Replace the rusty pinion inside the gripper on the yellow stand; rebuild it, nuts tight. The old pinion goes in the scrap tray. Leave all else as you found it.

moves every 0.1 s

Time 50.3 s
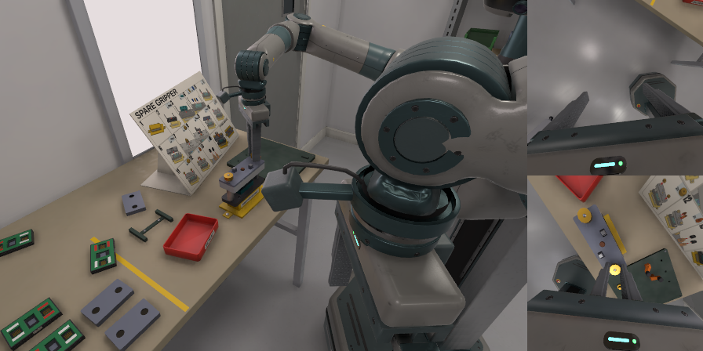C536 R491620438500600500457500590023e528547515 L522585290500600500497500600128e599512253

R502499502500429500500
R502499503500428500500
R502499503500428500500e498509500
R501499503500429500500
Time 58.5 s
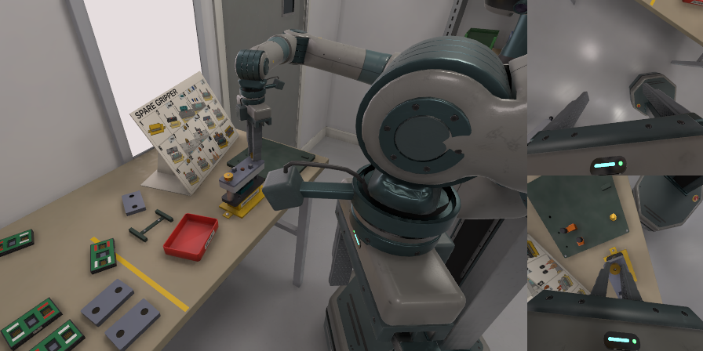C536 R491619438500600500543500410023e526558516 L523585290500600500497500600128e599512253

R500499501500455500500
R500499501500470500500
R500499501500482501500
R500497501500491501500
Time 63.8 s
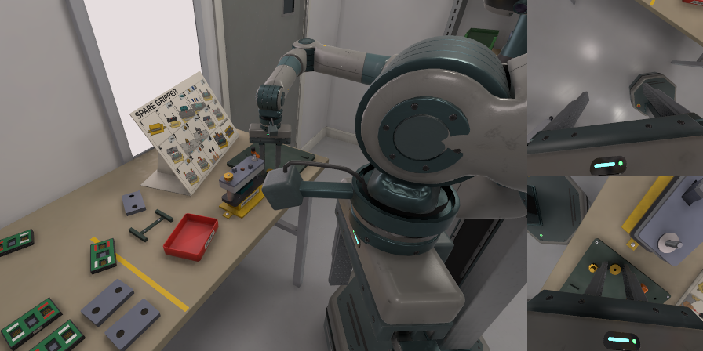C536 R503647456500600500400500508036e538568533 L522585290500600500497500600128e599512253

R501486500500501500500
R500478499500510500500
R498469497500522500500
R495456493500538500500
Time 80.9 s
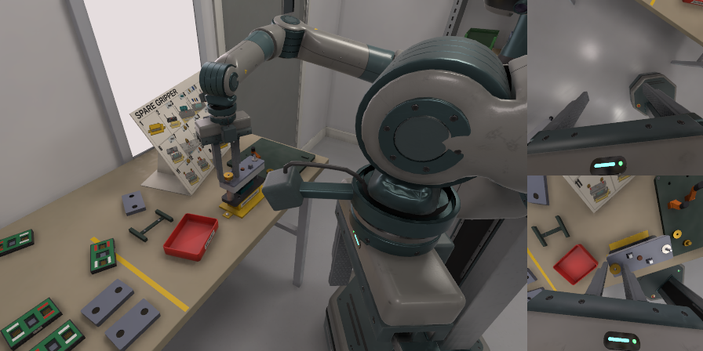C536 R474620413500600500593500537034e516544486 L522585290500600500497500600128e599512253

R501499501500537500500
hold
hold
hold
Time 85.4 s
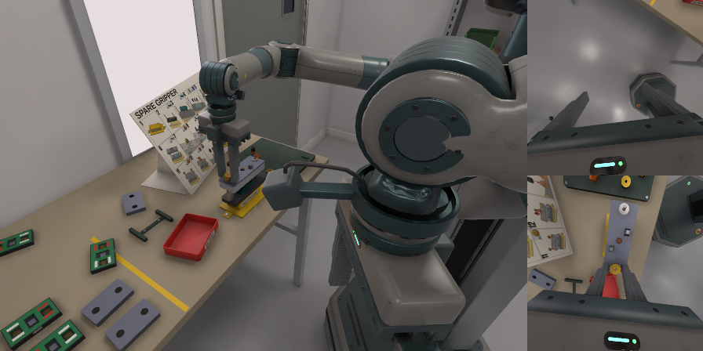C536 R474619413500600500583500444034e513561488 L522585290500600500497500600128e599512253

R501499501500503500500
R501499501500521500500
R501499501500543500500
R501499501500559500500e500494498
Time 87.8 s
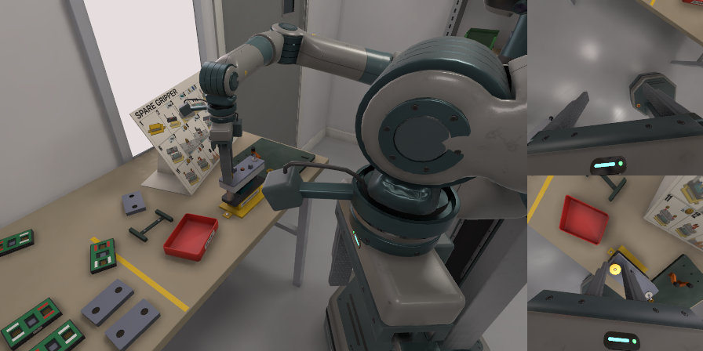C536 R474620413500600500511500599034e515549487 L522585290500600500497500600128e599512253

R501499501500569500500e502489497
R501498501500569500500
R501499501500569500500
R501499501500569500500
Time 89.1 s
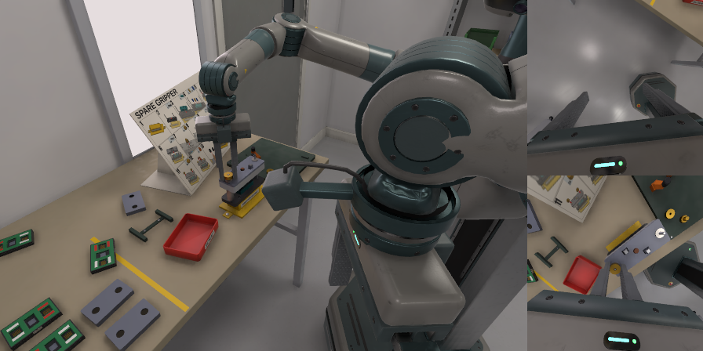C536 R474619413500600500599500515023e516543486 L522585290500600500497500600128e599512253

hold
hold
R501499501500488501500
R501499501500466501500
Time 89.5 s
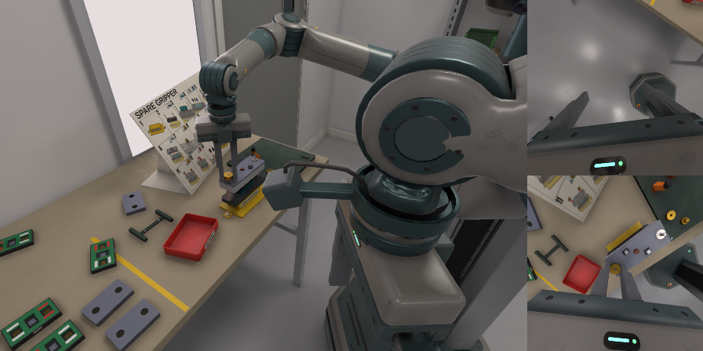C536 R474619413500600500598500522023e516543486 L522585290500600500497500600128e599512253

R501499501500446500500
R501499501500434500500
R501499501500430500500
R501499501500429500500
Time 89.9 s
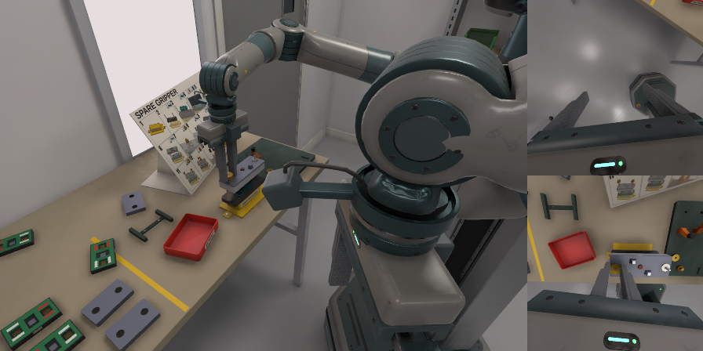C536 R474619413500600500558500581023e515547487 L522585290500600500497500600128e599512253

R501499501500429500500
R501499501500429500500e498509500
R501499501500429500500
R501499501500429500500
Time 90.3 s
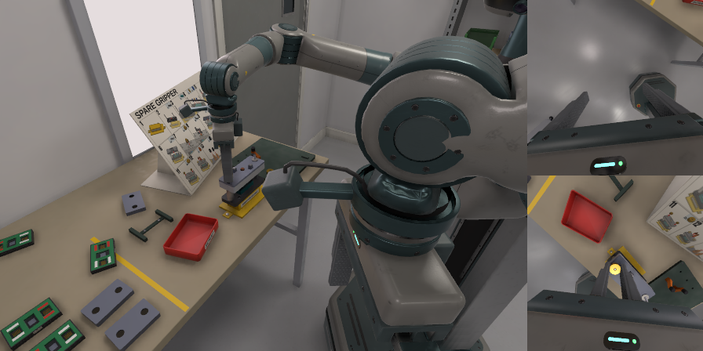C536 R474619413500600500481500598023e515550487 L522585290500600500497500600128e599512253

R501499501500428500500
R501499501500428500500
R501499501500428500500
R501499501500429500500
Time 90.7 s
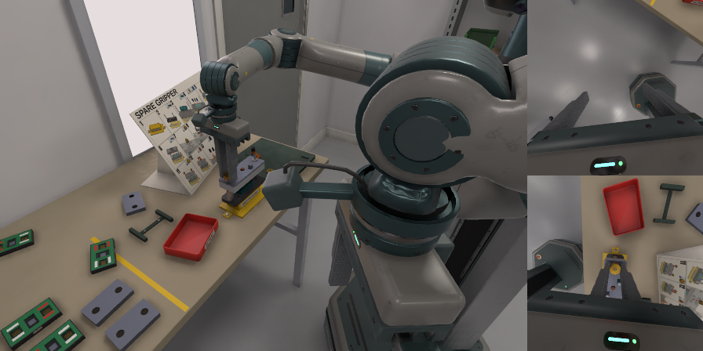C536 R474619413500600500415500553023e514553488 L522585290500600500497500600128e599512253

R501499501500429499500e499506499
R501499501500429499500
R501499501500429500500
R501499501500429500500
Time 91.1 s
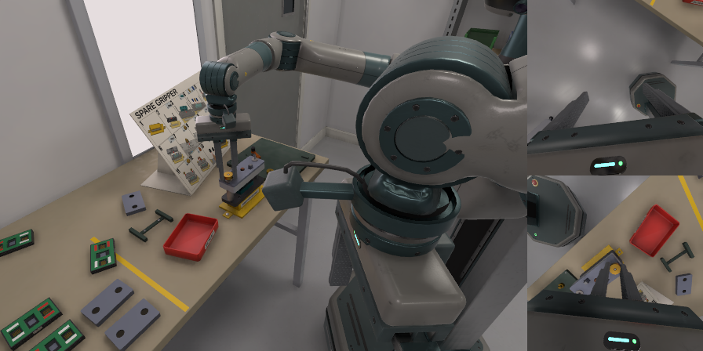C536 R474619413500600500403500475023e514555488 L522585290500600500497500600128e599512253

R501499501500429500500
R501499501500428500500
R501499501500428500500
R501499501500428500500
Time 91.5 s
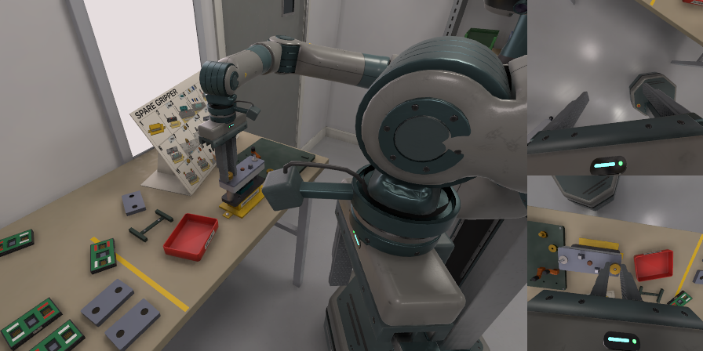C536 R474619413500600500452500412023e514557488 L522585290500600500497500600128e599512253

R501499501500429500500
R501499501500429500500e499504498
R501499501500429500500
R501499501500429500500
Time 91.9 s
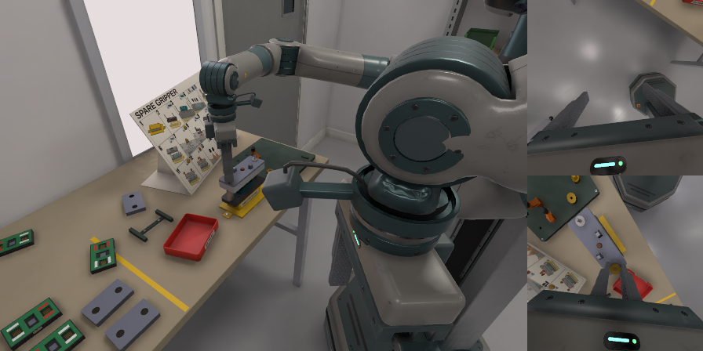C536 R474619413500600500531500405023e513559488 L522585290500600500497500600128e599512253

R501499501500435500500
R501499501500448500500
R501499501500463500500
R501499501500477500500
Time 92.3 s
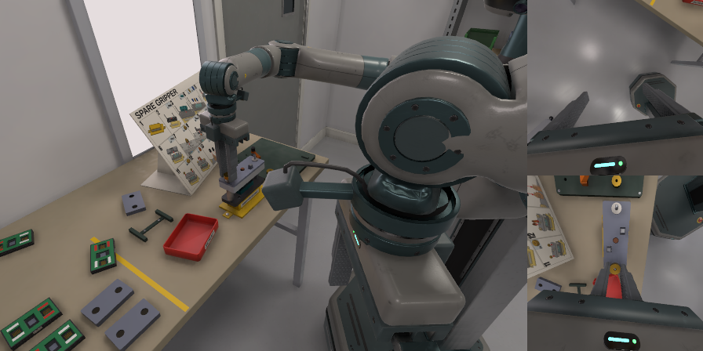C536 R474619413500600500577500437023e513560488 L522585290500600500497500600128e599512253

R501499501500486500514
R501499501500493500511
hold
hold
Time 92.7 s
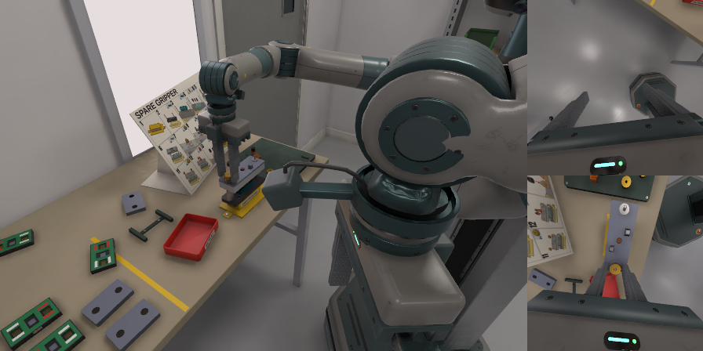C536 R474619413500600500583500444034e513560488 L522585290500600500497500600128e599512253

R501499501500512500500
R501499501500533500500
R501499501500553500500
R501499501500564500500e500494498
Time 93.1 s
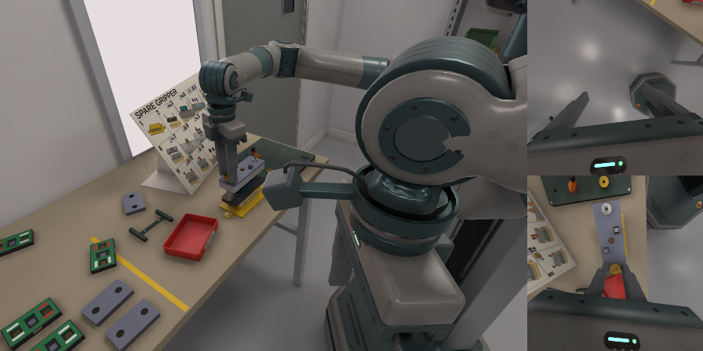C536 R474619413500600500556500417034e513560488 L522585290500600500497500600128e599512253

R501499501500568500500
R501499501500569500500
R501499501500569501500
R501499501500569500500
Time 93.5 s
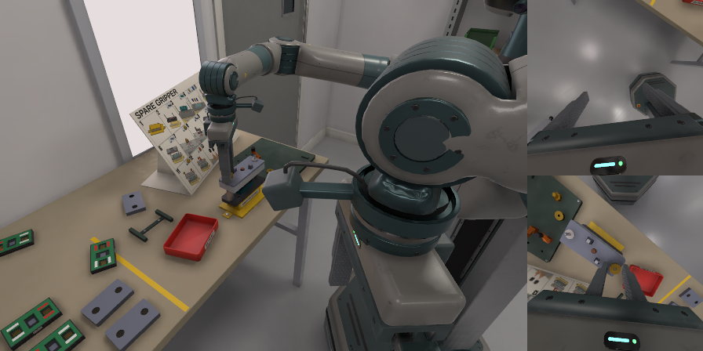C536 R474619413500600500481500402034e513558488 L522585290500600500497500600128e599512253

R501499501500569500500
R501499501500569500500
R501499501500569500500e501493499
R501499501500569500500
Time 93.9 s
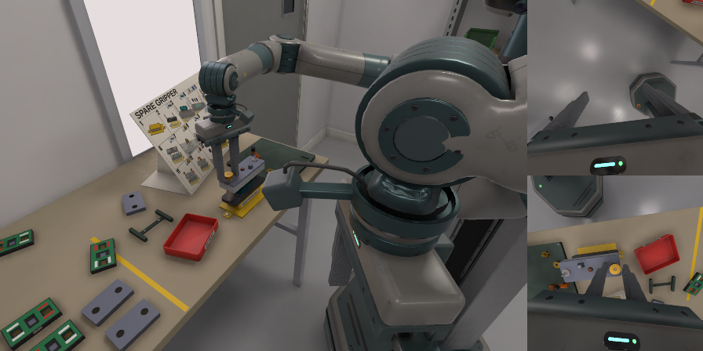C536 R474619413501600500417501444034e514557488 L522585290500600500497500600128e599512253

R501499501500569501500
R501499501500569501500
R502499501500569501500
R501499501499569500500
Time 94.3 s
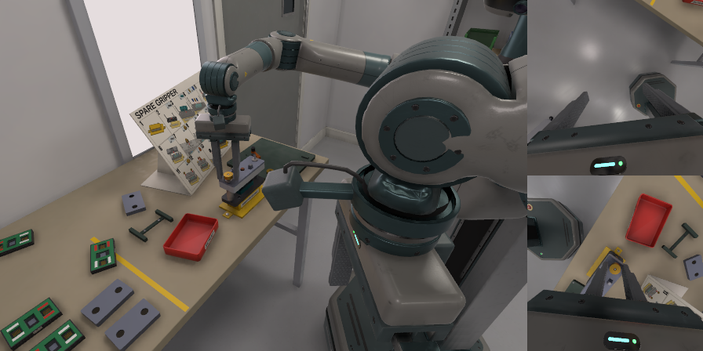C536 R474619413500600500402500520034e514554488 L522585290500600500497500600128e599512253

R501499501499569500500
R501499501499569500500e501492499
R501499501500569500500
R501499501500569500500
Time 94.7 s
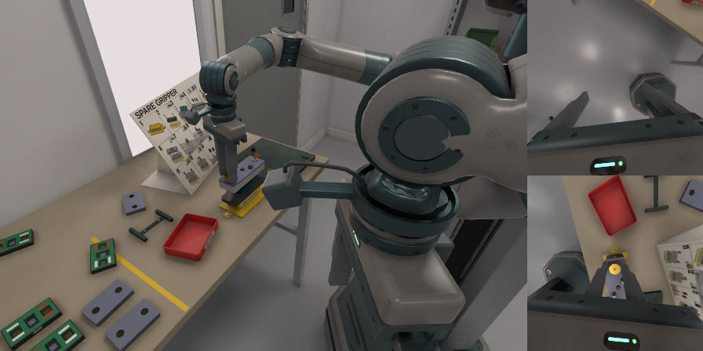C536 R474619413500600500437500578034e515552488 L522585290500600500497500600128e599512253

R501499501500569500500
R501499501500569500500
R501499501500569500500
R501499501500569500500
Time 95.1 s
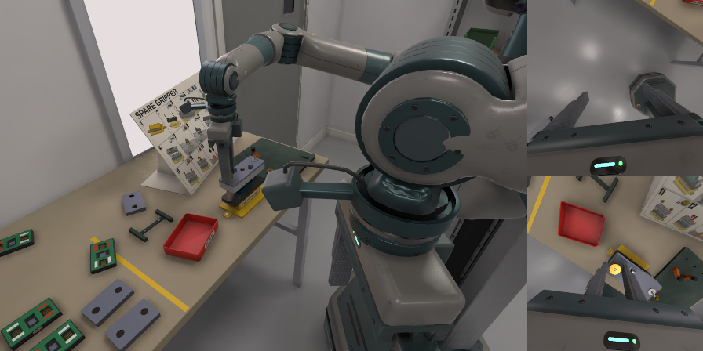C536 R474619413500600500521500598034e515549487 L522585290500600500497500600128e599512253

R501499501500569500500e501489495
R501498501500569500500
R501498501501569500500
R501499501500569500500
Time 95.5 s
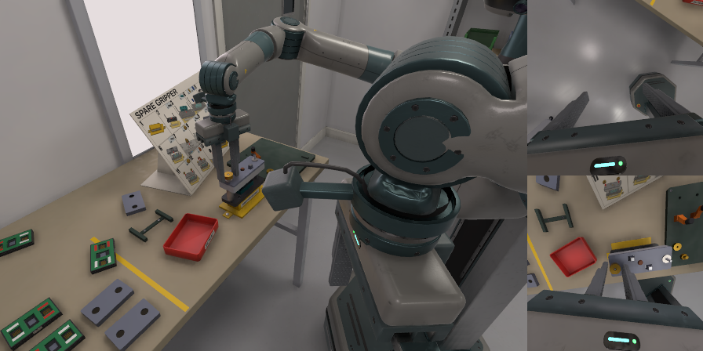C536 R474619413500600500584500554034e516545487 L522585290500600500497500600128e599512253

R501499501500557500500
R501499501500537500500
hold
hold
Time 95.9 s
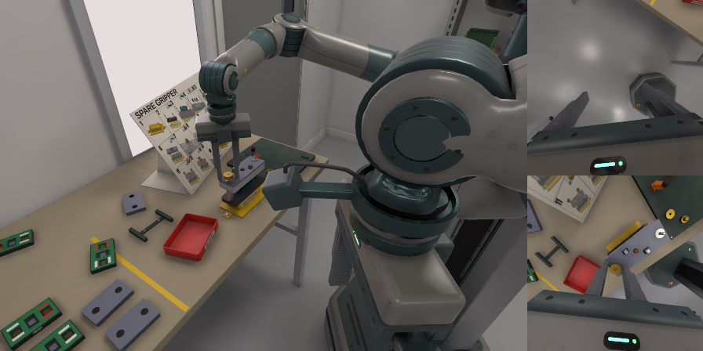C536 R474619413500600500599500515034e516543486 L522585290500600500497500600128e599512253

hold
hold
R501499501500500501466
hold
hold
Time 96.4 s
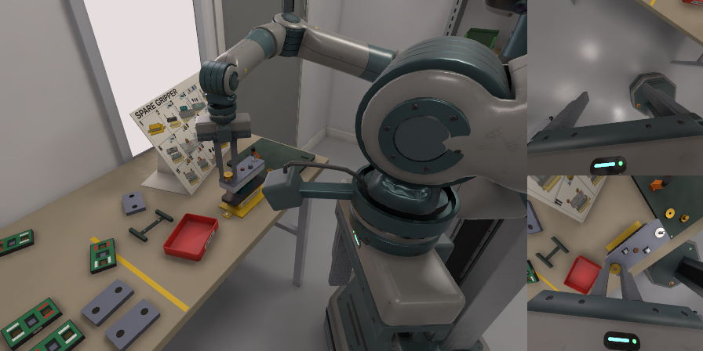C536 R474619413500600500599500515023e516543486 L522585290500600500497500600128e599512253

hold
R501499501500496500500
R501499501500476500500
R501499501500454500500
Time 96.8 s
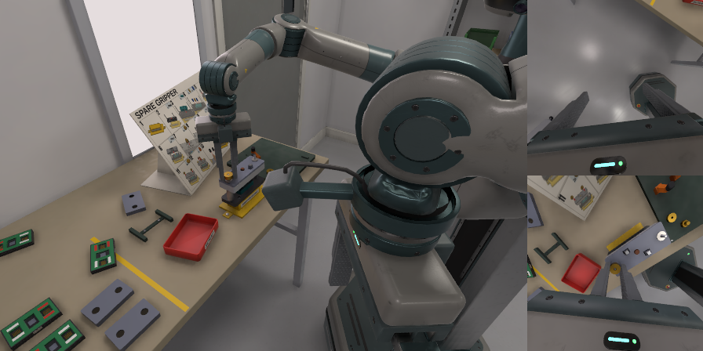C536 R474619413500600500596500528023e516544486 L522585290500600500497500600128e599512253

R501499501500437500500
R501499501500431500500
R501499501500429500500
R501499501500428500500
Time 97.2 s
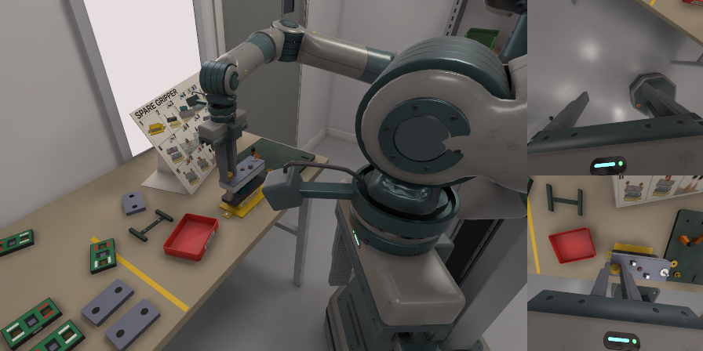C536 R474619413500600500549500587023e515547487 L522585290500600500497500600128e599512253

R501499501500427500500e498509500
R501499501500427500500
R501499501500427500500
R501499501500427500500
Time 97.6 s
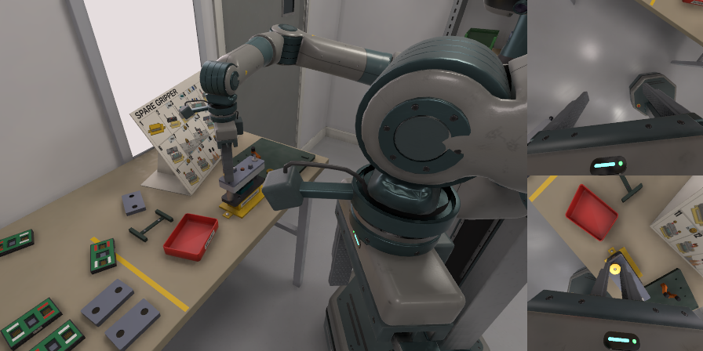C536 R474619413500600500468500595023e515550487 L522585290500600500497500600128e599512253

R501499501500427500500
R501499501500427500500
R501499501500427500500
R501499501500427500500
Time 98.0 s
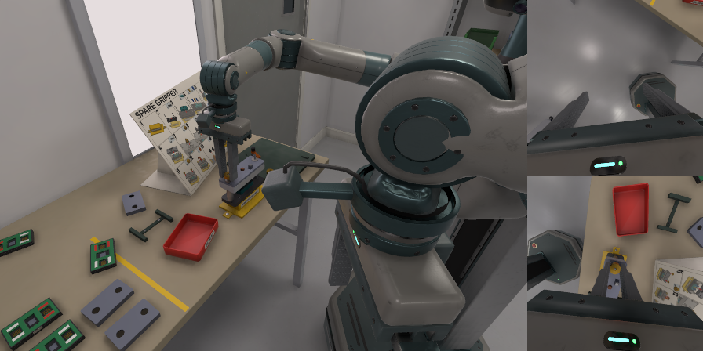C536 R474619413500600500408500540023e514553488 L522585290500600500497500600128e599512253

R501499501500428500500e498506497
R501499501500428500500
R501499501500427500500
R501499501500427500500
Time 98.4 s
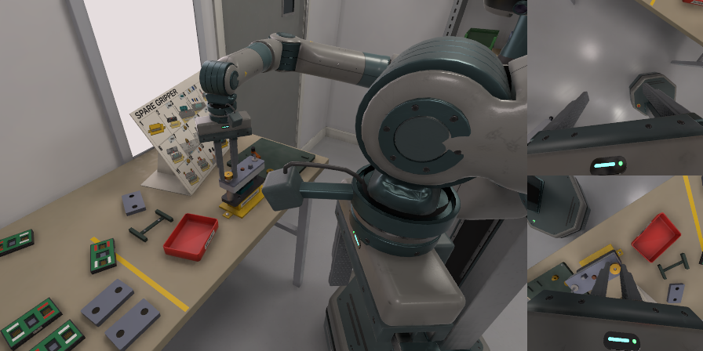C536 R474619413500600500408500460023e514555488 L522585290500600500497500600128e599512253

R501499501500427500500
R501499501500427500500
R501499501501427500500
R501499501501430500500e499503497
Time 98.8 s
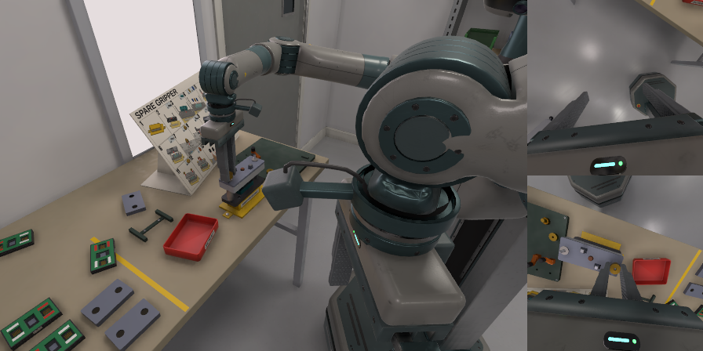C536 R474619413500600500468500405023e514558488 L522585290500600500497500600128e599512253

R501499501500441500500
R501499501500455500500
R501499501500470500500
R501499501500482500500
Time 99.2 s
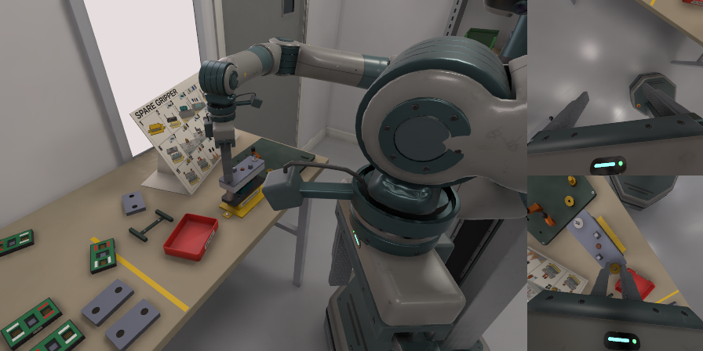C536 R474619413500600500518500402023e513558488 L522585290500600500497500600128e599512253

R501498501500490500500
R501496501
hold
R502496501
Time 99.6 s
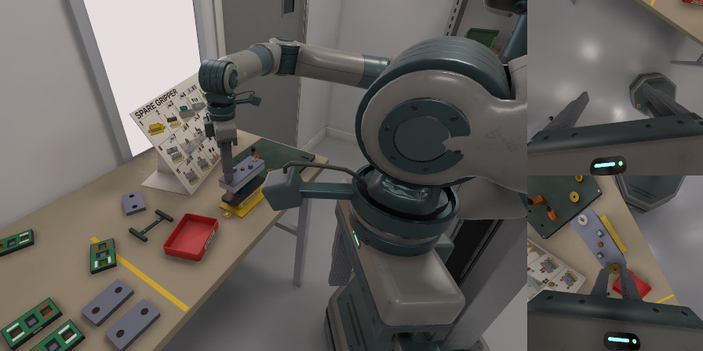C536 R474618413500600500524500403023e513558487 L522585290500600500497500600128e599512253

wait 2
R501499501
hold
R501498501
R501496501
R501493501
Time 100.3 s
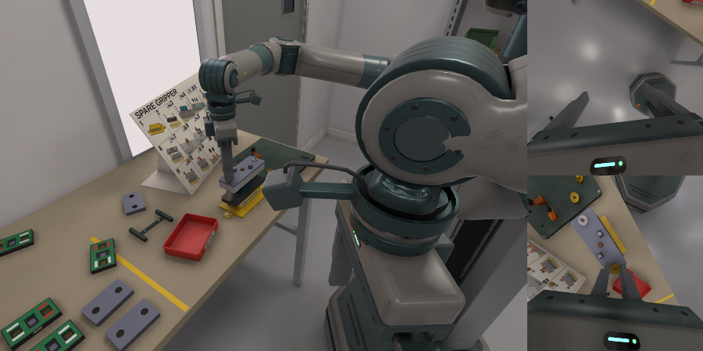C536 R474618413500600500524500403023e513558487 L522585290500600500497500600128e599512253

R501490501
R501487503500504500500
R501484507500511500500
R501487517500518500500
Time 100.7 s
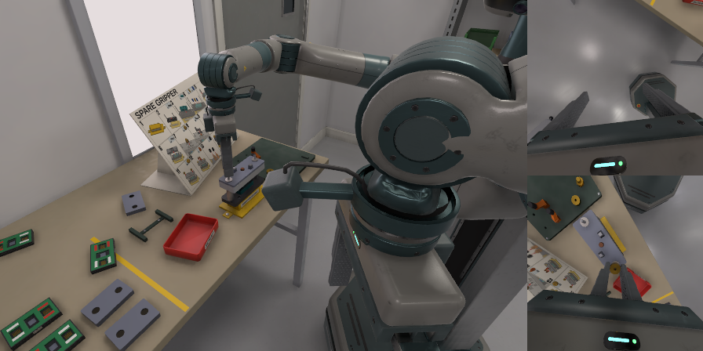C536 R474614413500600500520500402023e514556488 L522585290500600500497500600128e599512253

R501493531500522500500
R501501543500523500500
R500506553500523500500
R500512555500523500500
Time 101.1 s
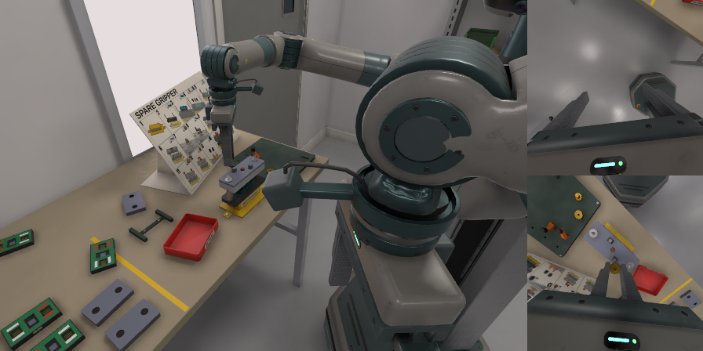C536 R474614425500600500495500400023e517556498 L522585290500600500497500600128e599512253

R500518555500523500500
R501524553500523500500e518512540
R501528552500523500500
R501530551501523500500
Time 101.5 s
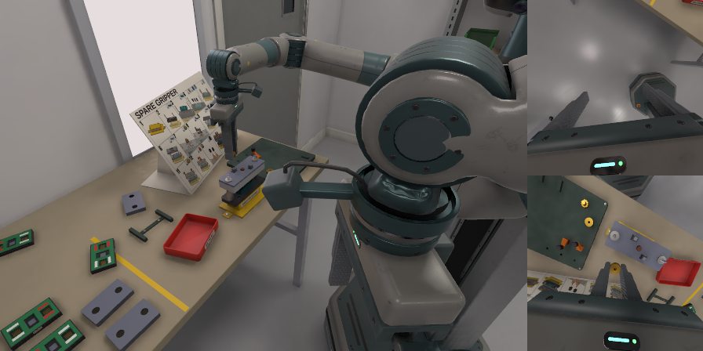C536 R473621443500600500468500405023e523560511 L522585290500600500497500600128e599512253

R501531550500523500500
R501531550500523500500
R501530550500523500500
R501530549500523500500
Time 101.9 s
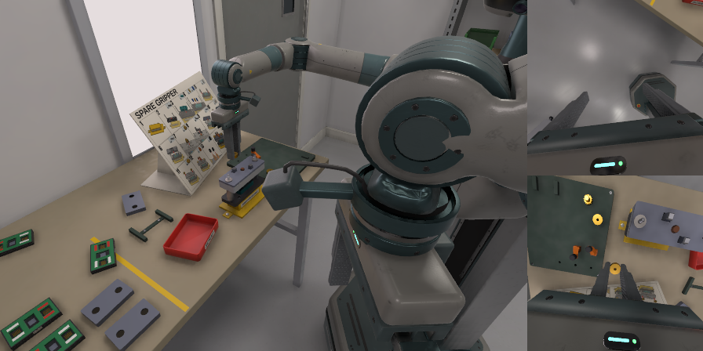C536 R473631459501600500445500417023e530566523 L522585290500600500497500600128e599512253

R501529545501523500500
R501528538501523501500
R501524527501523501500
R501521517500519500500
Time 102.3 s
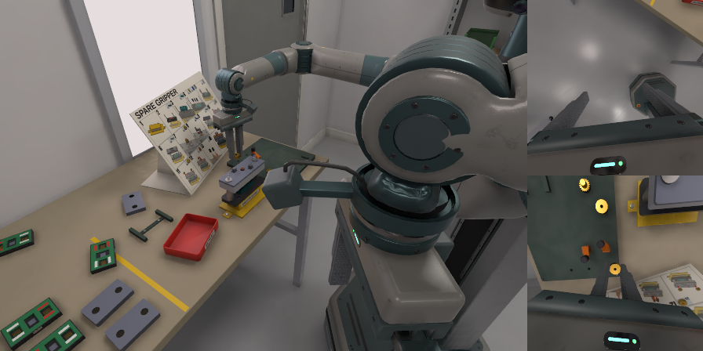C536 R473641472500600500425501434023e535571530 L522585290500600500497500600128e599512253

R500517508500512500500
R501513503
R501509501
R501505500
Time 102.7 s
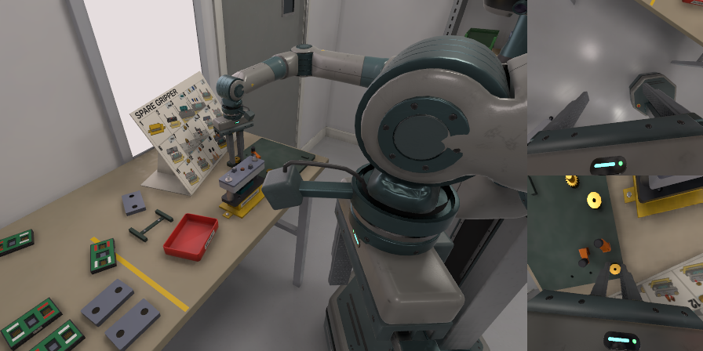C536 R473646474501600501418501443023e536573531 L522585290500600500497500600128e599512253

R501503500
hold
hold
hold
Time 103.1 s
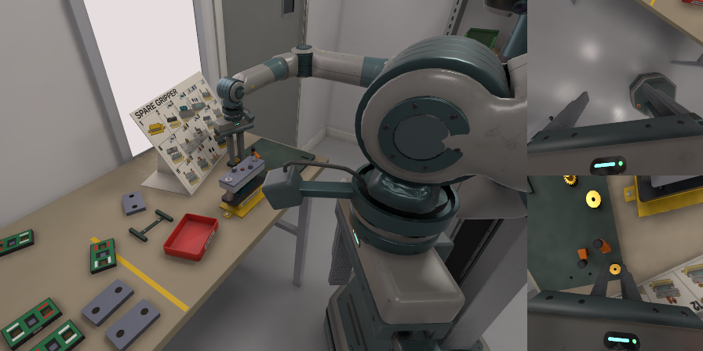C536 R473647474501600500418501443023e536574531 L522585290500600500497500600128e599512253

R501500500500500500514
R501500500500500500513
hold
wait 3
R501496500
